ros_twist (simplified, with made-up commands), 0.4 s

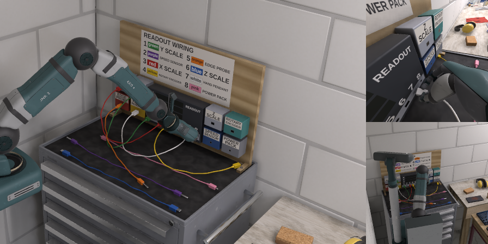R 721 -189 70, 61 41 -68, 26 -91 -31, 2, tips 11 27 126, 21 47 119, 5 40 64. Base. Camera -689 -1315 1118, 68 56 -48, 66 -75 6

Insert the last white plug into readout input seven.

twist: {linear: {x: 0.006, y: 0.006, z: 0.001}, angular: {x: 0.00, y: 0.00, z: 0.00}}
gripper: {position: 0.000}
thumb: {thumb_x: 0.000, thumb_y: 0.000, thumb_z: 0.000}
index: {index_x: 0.000, index_y: 0.000, index_z: 0.000}
middle: {middle_x: 0.000, middle_y: 0.000, middle_z: 0.000}
cmd_vel: {linear: {x: 0.000, y: 0.000}, angular: {z: 0.000}}
